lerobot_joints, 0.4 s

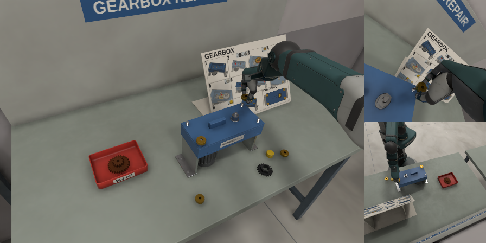R joints 53 29 72 42 0, 471 -523 199, -1 0 -100, 61 -80 -1, 14, tips 16 27 125, 16 66 125, 6 44 63. Torso joints 479. Base. Camera 369 170 699, 32 -65 -69, -88 -47 3
{"j1.pos": 53.1, "j2.pos": 29.1, "j3.pos": 72.2, "j4.pos": 42.1, "j5.pos": -0.5, "grip.pos": 14, "thumb_x.pos": 15.5, "thumb_y.pos": 26.7, "thumb_z.pos": 124.6, "index_x.pos": 15.7, "index_y.pos": 66.4, "index_z.pos": 125.3, "middle_x.pos": 6.4, "middle_y.pos": 44.4, "middle_z.pos": 63.1, "t1.pos": 478.5, "forward.pos": 0.0, "left.pos": 0.0, "turn_left.pos": 0.0}

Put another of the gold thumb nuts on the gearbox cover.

{"j1.pos": 52.7, "j2.pos": 29.3, "j3.pos": 73.3, "j4.pos": 40.1, "j5.pos": 0.0, "grip.pos": 0, "thumb_x.pos": 16.4, "thumb_y.pos": 34.2, "thumb_z.pos": 122.3, "index_x.pos": 16.2, "index_y.pos": 59.4, "index_z.pos": 123.7, "middle_x.pos": 6.4, "middle_y.pos": 44.5, "middle_z.pos": 63.1, "t1.pos": 478.5, "forward.pos": -0.1, "left.pos": 0.0, "turn_left.pos": 0.0}
